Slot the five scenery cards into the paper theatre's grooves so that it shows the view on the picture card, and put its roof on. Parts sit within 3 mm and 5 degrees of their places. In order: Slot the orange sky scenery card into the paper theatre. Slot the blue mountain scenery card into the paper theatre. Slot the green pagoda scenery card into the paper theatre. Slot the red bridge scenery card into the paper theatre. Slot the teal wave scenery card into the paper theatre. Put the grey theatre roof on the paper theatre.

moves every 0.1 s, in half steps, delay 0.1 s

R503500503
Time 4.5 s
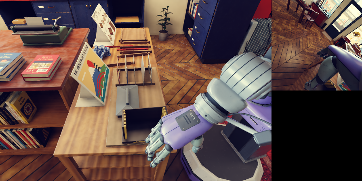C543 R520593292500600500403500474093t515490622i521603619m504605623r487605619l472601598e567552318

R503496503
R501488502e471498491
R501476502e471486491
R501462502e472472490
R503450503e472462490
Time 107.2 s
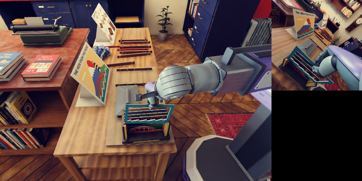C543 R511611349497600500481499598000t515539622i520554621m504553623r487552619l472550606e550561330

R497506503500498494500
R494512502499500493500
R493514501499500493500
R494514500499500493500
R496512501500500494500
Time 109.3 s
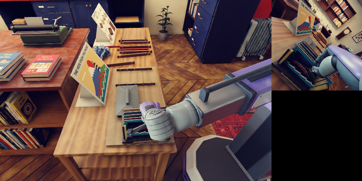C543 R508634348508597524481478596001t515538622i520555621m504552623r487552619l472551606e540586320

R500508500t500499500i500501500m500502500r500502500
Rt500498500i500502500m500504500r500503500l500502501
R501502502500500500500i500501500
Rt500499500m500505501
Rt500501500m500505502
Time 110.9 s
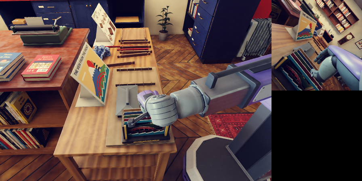C543 R505621353506597524465480592026t515527622i520567622m504569623r487568619l472570608e543575328

R480502562495458497500
R482502564495458497500
R483502563495458497500
R482502564495458497500
R480500565495458497500
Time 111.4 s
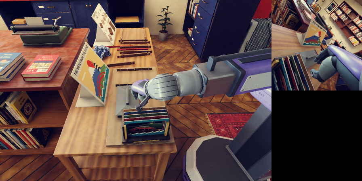C543 R500621368503598521436486575026t515527622i520567622m504569623r487568619l473571608e548573346

R479498564496458495500
R479500564495460497500
R477502562493460495500
R477502562493458495500
R478502559495458497500
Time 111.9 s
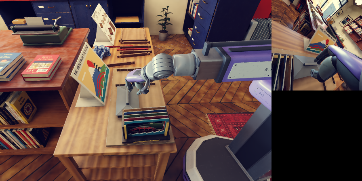C543 R494621382501599517414493550026t515527622i520567622m504569623r487568619l473571608e548571366

R479502561495458497500
R479502561495460497500
R479502561495460497500
R481504557495464497500
R482510553495468497500
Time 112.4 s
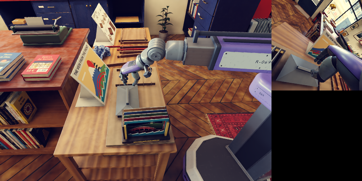C543 R488622396500599513402497518026t515527622i520567622m504569623r487568619l473571608e544570386

R486526544497472497500
R489548536497478497500
R493564525499486498500
R498576513
R502572506
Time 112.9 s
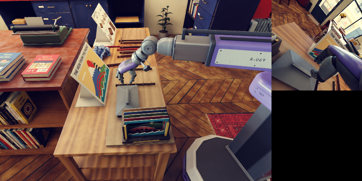C543 R485631405500599510400500499026t515527622i520567622m504569623r487568619l473571608e540579397

R504560502
R506542500
R504530499
R503520500
R500512500
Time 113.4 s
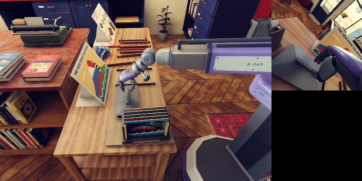C543 R485643405500599510400500499026t515527622i520567622m504569623r487568619l473571608e540588397

R501506502
hold
hold
hold
R502506499
R500514497
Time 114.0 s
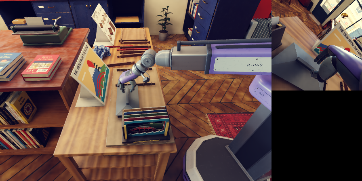C543 R485644405500599510400500499026t515527622i520567622m504569623r487568619l473571608e540589397

R502528499
R503538500
R504538502
R503530500
R503520500
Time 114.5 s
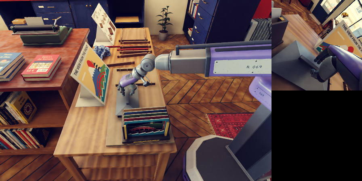C543 R485651405500599510400500499026t515527622i520567622m504569623r487568619l473571608e540595397

R502512499
hold
hold
hold
Rt500503501m500496500r500497500l500499500
Rt500504501i501499501m500494500r500496500l500498500
